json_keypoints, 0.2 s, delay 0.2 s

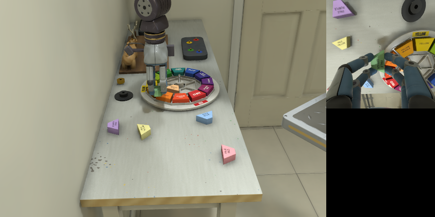R 741 236 86, -1 0 -100, 81 -59 -1, 22, tips 19 -22 146, 18 15 146, -18 16 146, -18 -16 146. Base. Camera 14 685 550, 71 -45 -54, -56 -83 -5
{"arm": {"points": [742.4, 235.3, 206.1, 724.6, 248.0, 86.3, 758.1, 223.4, 85.9], "thumb": [18.6, -22.2, 145.6], "index": [18.4, 15.3, 145.9], "middle": [-18.4, 15.8, 145.5], "ring": [-18.4, -15.7, 145.7]}, "base": [0.0, 0.0, 0.000]}

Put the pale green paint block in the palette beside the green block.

{"arm": {"points": [804.3, 163.7, 205.1, 790.8, 166.8, 85.2, 816.0, 158.1, 85.1], "thumb": [18.8, -18.7, 144.4], "index": [18.4, 10.4, 144.0], "middle": [-18.4, 9.7, 143.7], "ring": [-18.4, -8.7, 142.8]}}
